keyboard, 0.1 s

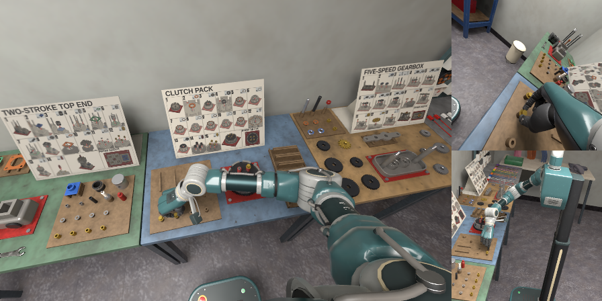R -181 686 230, 0 100 1, -98 0 -20, 2, tips 15 35 125, 16 59 126, 6 44 74, -10 40 66, -22 40 59. Base. Head -11 53. Camera 1527, 0 80 60, 100 0 0

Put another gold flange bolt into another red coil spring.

> x2 thumb 1 4 -1 index 0 0 -1 middle 0 0 -1
